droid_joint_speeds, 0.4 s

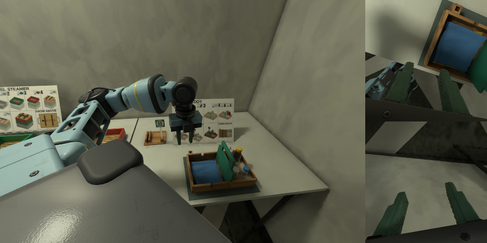R joints 49 108 -38 128 99 -83 51, 271 -474 265, 8 -4 -100, 42 91 -1, 55. L joints 96 61 -75 122 96 -101 -65, 360 279 265, 0 0 -100, 81 -59 0, 36. Torso joints 517. Base. Head 40 35. Camera 80 57 609, 63 53 -57, 64 -77 0

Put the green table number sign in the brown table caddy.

[0.00, 0.00, 0.00, 0.00, 0.00, 0.00, 0.00, 0.50, -0.05, 0.23, 0.02, -0.18, -0.06, 0.00, 0.17, 0.67, 0.000, 0.000, 0.000, 0.000, 0.00, 0.00]
